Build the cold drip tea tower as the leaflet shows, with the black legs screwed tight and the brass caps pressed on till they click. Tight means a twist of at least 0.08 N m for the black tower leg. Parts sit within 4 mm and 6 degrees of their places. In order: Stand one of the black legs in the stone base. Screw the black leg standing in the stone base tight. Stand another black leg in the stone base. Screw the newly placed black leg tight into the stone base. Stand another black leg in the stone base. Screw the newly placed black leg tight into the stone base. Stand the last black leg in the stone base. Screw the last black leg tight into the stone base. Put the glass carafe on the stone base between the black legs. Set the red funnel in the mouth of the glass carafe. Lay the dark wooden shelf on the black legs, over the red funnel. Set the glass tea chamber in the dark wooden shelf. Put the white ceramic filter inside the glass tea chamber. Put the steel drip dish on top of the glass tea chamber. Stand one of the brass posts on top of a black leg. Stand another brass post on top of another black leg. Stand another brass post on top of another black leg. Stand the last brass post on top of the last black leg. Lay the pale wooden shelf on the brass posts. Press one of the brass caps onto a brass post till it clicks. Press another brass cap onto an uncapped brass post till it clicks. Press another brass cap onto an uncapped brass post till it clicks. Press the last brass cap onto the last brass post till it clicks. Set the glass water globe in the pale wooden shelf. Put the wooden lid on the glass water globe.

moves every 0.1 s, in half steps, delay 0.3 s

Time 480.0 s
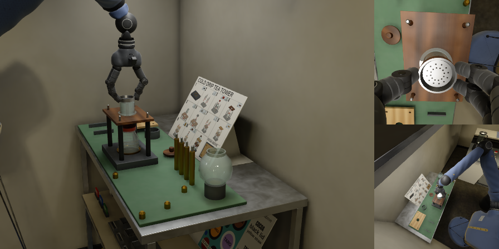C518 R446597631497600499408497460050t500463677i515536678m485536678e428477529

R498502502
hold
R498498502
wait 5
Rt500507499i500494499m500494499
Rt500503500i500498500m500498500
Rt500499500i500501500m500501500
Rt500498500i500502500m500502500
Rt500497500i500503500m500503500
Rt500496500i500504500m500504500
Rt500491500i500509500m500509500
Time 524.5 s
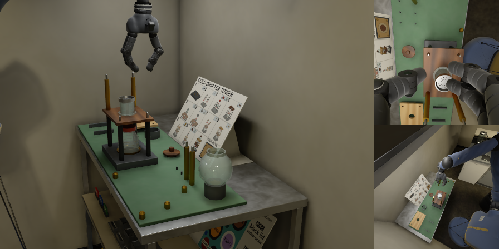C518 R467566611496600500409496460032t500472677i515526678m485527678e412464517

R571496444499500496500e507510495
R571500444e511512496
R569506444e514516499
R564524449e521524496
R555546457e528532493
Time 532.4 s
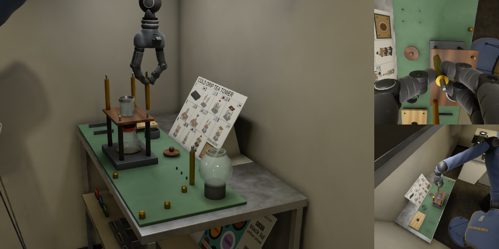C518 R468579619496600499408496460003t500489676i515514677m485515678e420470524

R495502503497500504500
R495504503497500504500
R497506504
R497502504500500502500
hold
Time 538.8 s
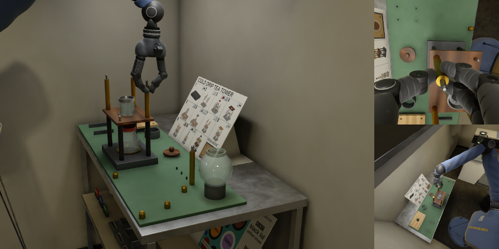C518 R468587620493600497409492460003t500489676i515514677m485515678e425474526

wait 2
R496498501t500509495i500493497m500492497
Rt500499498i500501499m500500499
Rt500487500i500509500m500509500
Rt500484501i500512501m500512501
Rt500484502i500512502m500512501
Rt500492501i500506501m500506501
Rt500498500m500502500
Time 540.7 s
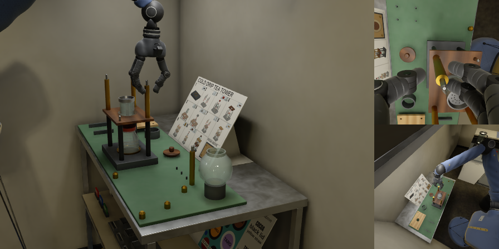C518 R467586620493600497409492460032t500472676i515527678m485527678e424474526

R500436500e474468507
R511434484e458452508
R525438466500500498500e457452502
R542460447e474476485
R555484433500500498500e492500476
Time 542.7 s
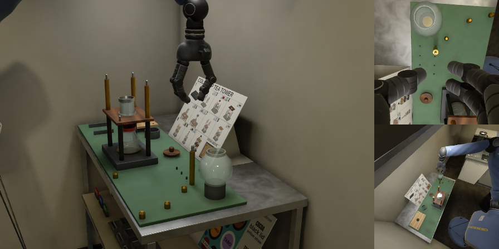C518 R507587572499600500408498460030t500473676i515526678m485526678e422480505

R498588502e532562483
R498578502e527556487
R498570502e528568481
R498560502e523562484
R498552502
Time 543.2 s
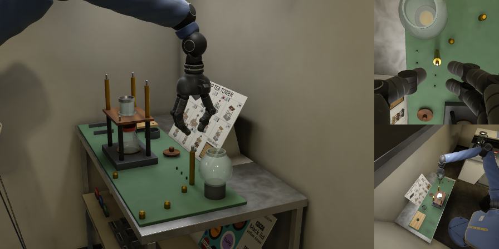C518 R507613572500600500408499460030t500473676i515526678m485526678e430496500

R498540502
R496530501
R498520500
R498512500
R498504502
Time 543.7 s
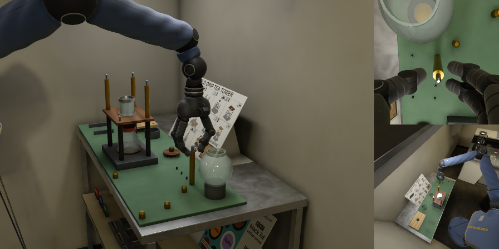C518 R507628572500600500408500460030t500473676i515526678m485526678e434507498

hold
hold
Rt500503500i500495500m500496500
Rt500504500m500495500
Rt500504500i500494500m500495500
Rt500504500i500494500m500495500
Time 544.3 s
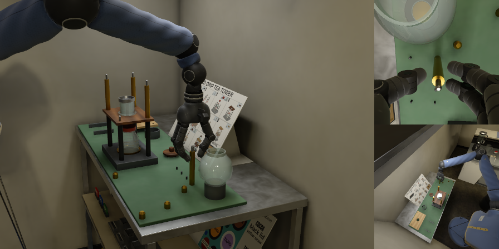C518 R507631572500600500408500460030t500473676i515526678m485526678e435508498

Rt500504500i500495500m500495500
Rt500504500i500494500m500495500
Rt500504500i500494500m500495500
Rt500504500i500494500m500495500
Rt500504501i500494500m500495500
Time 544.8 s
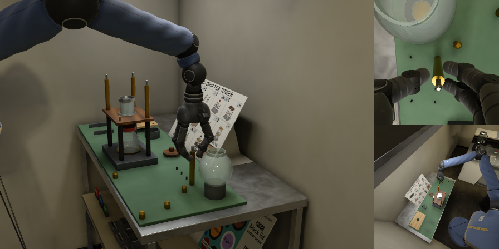C518 R507631572500600500408500460016t500479676i515517678m485518678e435508498

Rt500501501i500494500m500498500
Rt500502499i500498499m500497499
Rt500508496i500496497m500494497
Rt500512494i500494496m500491496
Rt500509496i500495497m500493497
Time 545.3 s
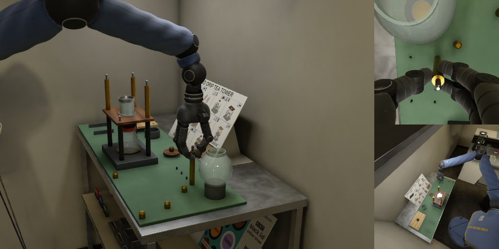C518 R507631572500600500408500460007t500482677i515510679m485514679e435508498

Rm500492497
Rt500509497i500496499
Rm500491497
hold
Ri500495498
Rt500510496m500490496
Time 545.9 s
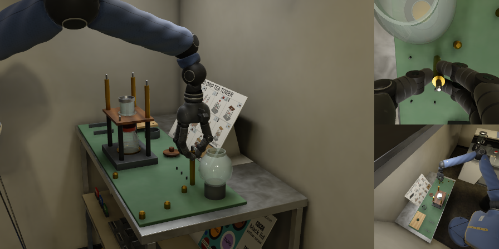C518 R507631572500600500408500460004t500485676i515508677m485513678e435508498

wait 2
R498490502t500511495i500494498m500489496
R498480502
R496468501
R496458501m500488495
R498444502t500512495
R500432502m500487495e489468506
R498420502e486462508
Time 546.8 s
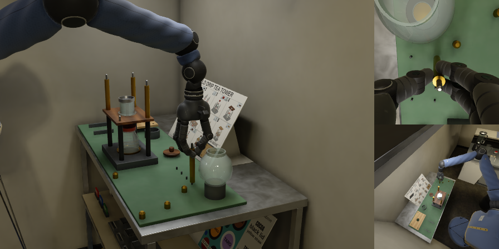C518 R507627572500600500408500460003t500485676i515507677m485513678e433505497

R498410502e484460509
R498404502e482462511
R498402502e483460515
R498400502e484458519
R495400503498500502500e483452527
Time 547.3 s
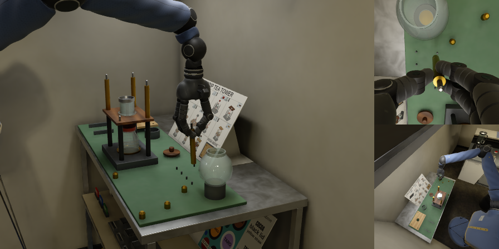C518 R507607572500600500408500460002t500485676i515507677m485513678e428495498

R488402508e473434538
R477404512500500502500e469434537
R459414523500500502500e469446525
R439436531498500502500e465446522
R425462541497500504500e469456515
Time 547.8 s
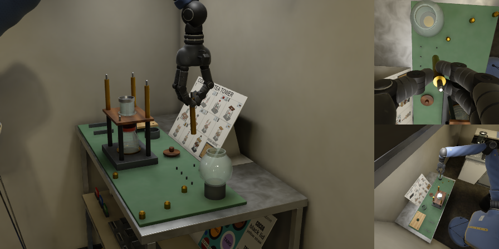C518 R506581573500600500408500460002t500485676i515507677m485513678e420478504

R418480548e479476502
R416494549e489492494
R414496549e491496492
R412498549499500504500e495498495
R412498549e496498497
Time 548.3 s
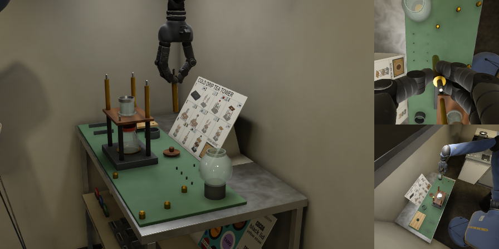C518 R488569583498600499408498460002t500485676i515507677m485513678e412468505

R413498551e498498498
R414498549501500504500e500498500
R416498548e500498502
R418498546i500496499m500486494
R425498543
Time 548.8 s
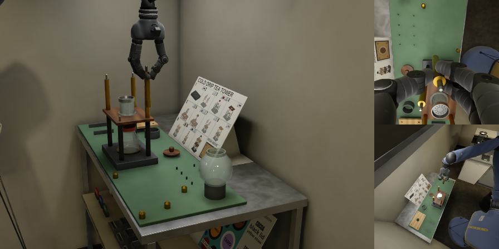C518 R465569595497600498408497460002t500485676i515507677m485513678e409466505

R436504539
R454518530
R470532519
R484536509
R493532505e514516501
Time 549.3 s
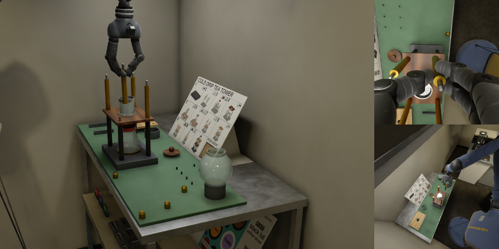C518 R446570606496600498408496460002t500485676i515507677m485513678e409465507

R495522503
R495512503
hold
hold
R498498502
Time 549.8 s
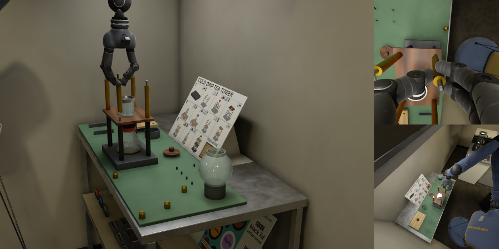C518 R443579608496600498408495460002t500485676i515507677m485513678e413468507

hold
hold
R498498502498500502500
R498500500
R498502502
R498504500500500502500
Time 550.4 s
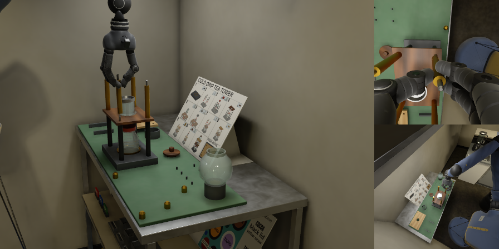C518 R443579608495600498408495460002t500485676i515507677m485513678e413469508

hold
hold
hold
hold
R496498501
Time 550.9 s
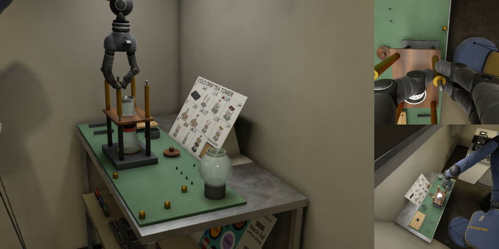C518 R443580608494600497408493460002t500485676i515507677m485513678e414469508

R496500501
hold
R498500502
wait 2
R497500504
hold
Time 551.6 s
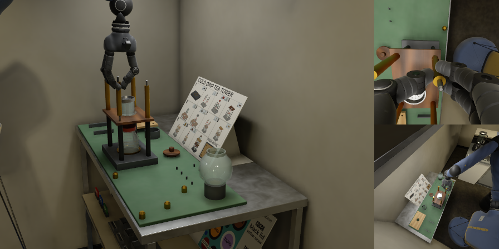C518 R443581608494600497408493460002t500485676i515507677m485513678e414470508

R498500502
R498500502
R496500501i500497499m500485493
R496500501
R498500502
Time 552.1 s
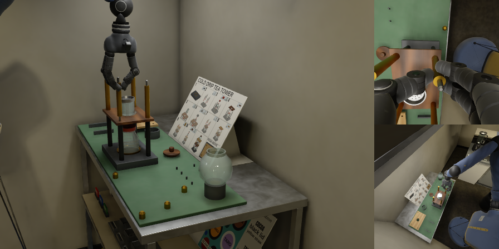C518 R443582608494600497408493460002t500485676i515507677m485513678e414470508

R498500502
hold
R498500502
R498500502
R496502501
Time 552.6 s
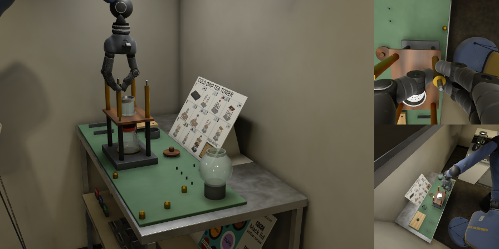C518 R443583608494600497408493460002t500485676i515507678m485513678e415470508

R496502501
R498502502
R498502502
R497502504
R497502504
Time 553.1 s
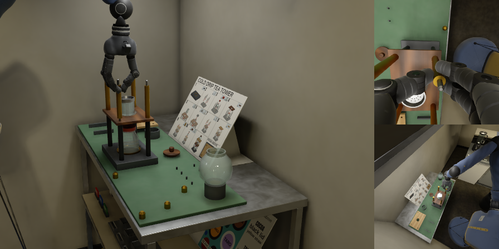C518 R443584608494600497408493460002t500485676i515507678m485513678e415471508

R498502502
R496502501
R496502501
R498500502
R498500502
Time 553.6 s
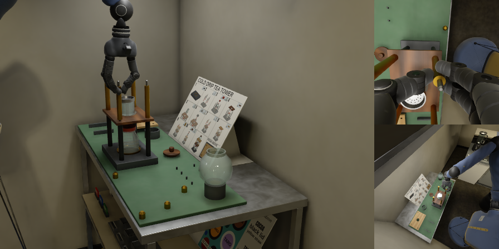C518 R443585608494600497408493460002t500485676i515507678m485513678e416472508

R498500502
R498500502
R498500502
R498500502
R498500502
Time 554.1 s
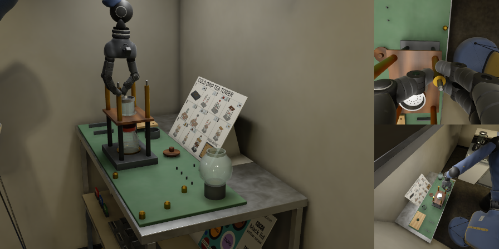C518 R443586608494600497408493460002t500485676i515507678m485513678e416472508

R498502502
R498504502
R498496502
hold
hold
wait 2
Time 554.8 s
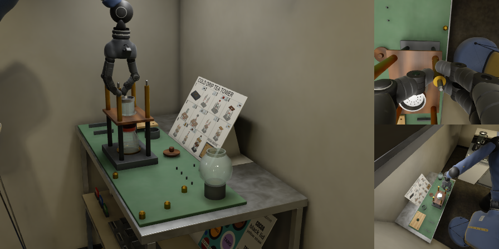C518 R443586608494600497408493460002t500486676i515507678m485513678e417472508

hold
R498498502
R498500502
R496502501
R496504501
R498502502
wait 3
R498498502
hold
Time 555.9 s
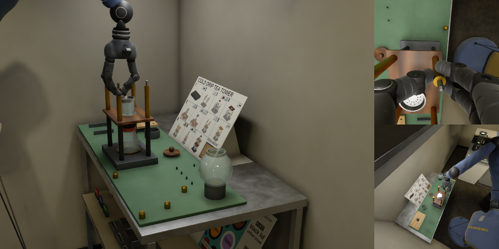C518 R443586608494600498408493460002t500486676i515507678m485513678e417473508

hold
hold
R498496502
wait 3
R496498501t500509496i500498499m500488495
Rt500504499i500499500m500495498
Rt500499500i500501500m500501500
Rt500498500i500502500m500502500
Rt500497500i500504500m500503500
Rt500496500i500505500m500503500
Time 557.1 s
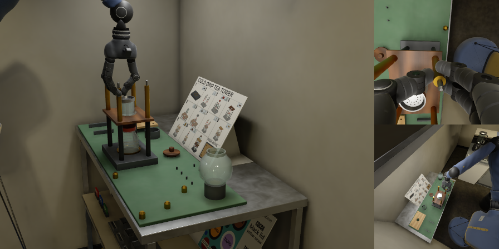C518 R443586608494600497408493460003t500485676i515508678m485514678e417473508

Rt500488500i500517500m500511499
Ri500518500m500511499
Rt500493500i500513500m500508500
Rt500498501
Rm500500501
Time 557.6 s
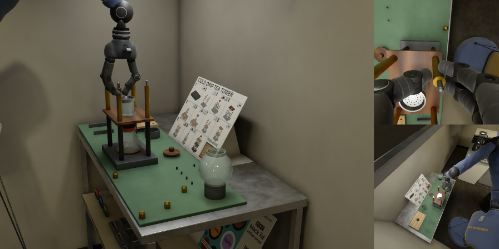C518 R443586608494600497408493460021t500476676i515518678m485522678e417473508

hold
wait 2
R498494502
R498488502
R496476501
R495464503
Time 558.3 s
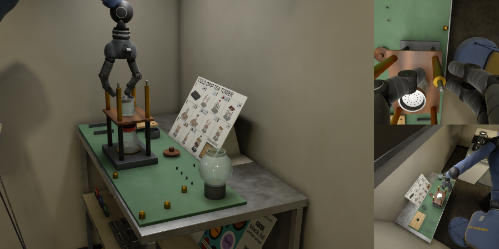C518 R443586608494600497408493460032t500472677i515527678m485526678e417473508

R496450501
R495440503
R498430512e465458514
R497428526e451436536
R496446556e471448556
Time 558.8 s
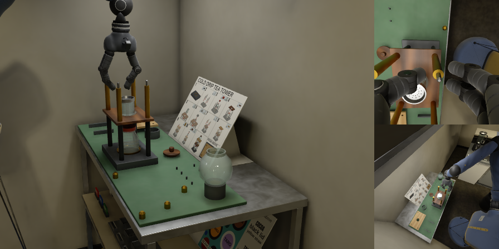C518 R443578608494600498408493460032t500472677i515527678m485526678e413468507

R497472583500500498500e503476572
R501492596500498498500e520492577
R499498595e522498577
R494496597501500496500e520500577
R492494598t500499500i500501501m500501500e516502578
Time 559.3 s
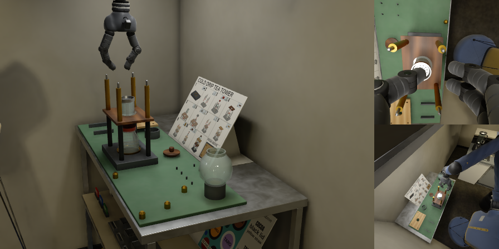C518 R443565621494600498409494460032t500472677i515527678m485526678e408457524

R494496599503500496500e516502580
R496498597t500496500i500503500m500504500e516504580
R498500597t500492500i500507500m500508500e514506580
R496500597502500498500t500497500i500503500m500503500e509510581
R494498597503500496500t500491500i500509500m500509500e505510582
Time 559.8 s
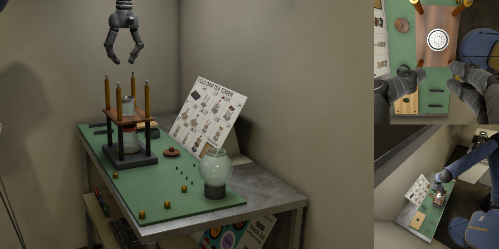C518 R443564648496600498409496460034t500471677i515528678m485527678e411456547

R492498596t500497500i500503500m500503500e503510582
R492498596t500489500i500511500m500511500e501512584
R494500597502500498500t500498500i500503500m500503500e499514585
R496498597503500496500t500490500i500510500m500510500
R496498597t500497500i500503500m500503500
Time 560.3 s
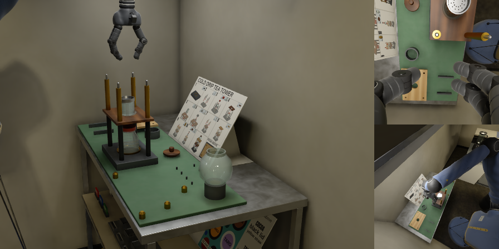C518 R442565674498600498408497460051t500462677i515536678m485536679e412458572

R496500599t500489500i500511500m500511500
R498506599503500496500t500497500i500503500m500503500
R499514595t500490500i500510500m500510500
R497520591t500497500i500504500m500504500
R496534587t500489500i500511500m500511500
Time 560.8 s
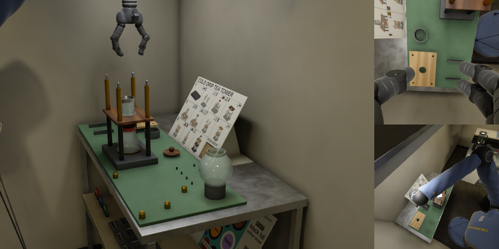C518 R442565700499600499408498460073t500451677i515547678m485547679e408463597

R496550579t500496499i500504499m500504499
R496564566t500489499i500511499m500511499e502550567
R496576552t500496500i500505500m500505500
R497584536t500489500i500512500m500512500
R500590522t500485500i500517500m500517500
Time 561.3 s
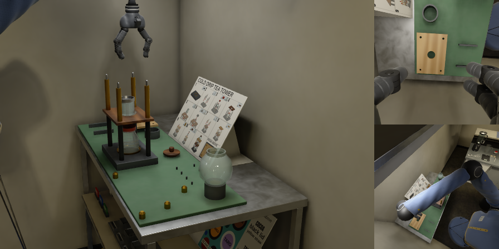C518 R442575724499600499408499460092t500442677i515556678m485556678e405473619

R500592510t500476500i500523500m500523500
R498594502t500480500i500515501m500515501
R496592497i500511500m500511500
R496592497t500497500i500506499m500506499
R496592497t500498499i500504499m500504499e526552511
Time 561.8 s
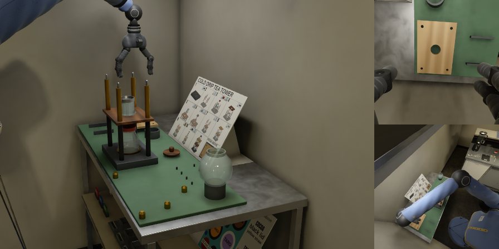C518 R442599732500600499408499460141t500418677i515581678m485581679e413488626

R498588498t500499500
R498576500
R498568500
R498556500
R498546502
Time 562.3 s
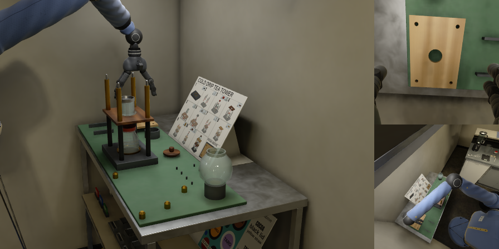C518 R442624731500600500408500460152t500410676i515589678m485589678e420501628

R496538499
R498530500
R498520498
R498510498e510520502
R498502498e508516501
